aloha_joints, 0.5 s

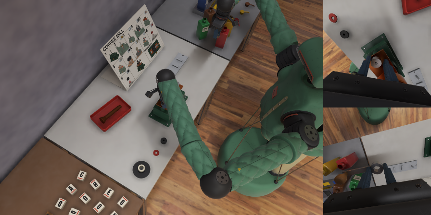R joints 116 67 -84 130 -62 106 -91, 509 -303 241, 0 0 -100, 38 93 0, 33. L joints 110 41 -98 105 106 -91 -93, 742 134 140, 0 0 -100, 39 -92 0, 36. Torso joints 481. Camera 690 898 1384, 4 -51 -86, -99 -15 4
[1.927, 0.709, -1.715, 1.840, 1.844, -1.584, -1.630, 0.33, 2.030, 1.177, -1.465, 2.272, -1.087, 1.845, -1.584, 0.30, 0.481]

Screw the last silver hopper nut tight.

[1.931, 0.711, -1.719, 1.841, 1.848, -1.582, -1.504, 0.33, 2.032, 1.176, -1.465, 2.272, -1.086, 1.847, -1.583, 0.00, 0.481]
